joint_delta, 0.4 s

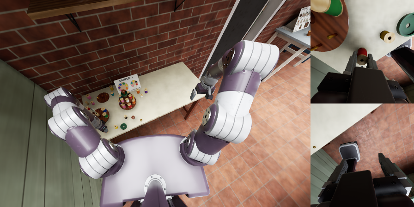R joints 25 15 25 104 0 36 -25, 385 -339 1132, 0 0 -100, 0 -100 0, 94. L joints 38 62 28 92 0 -2 -71, 321 389 846, 0 0 -100, -55 -84 0, 31. Torso joints 879. Base. Camera 10 -6 1739, 51 -5 -86, -10 -100 0

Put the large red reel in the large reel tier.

R500507487508500497500500 L501377574511500538499490
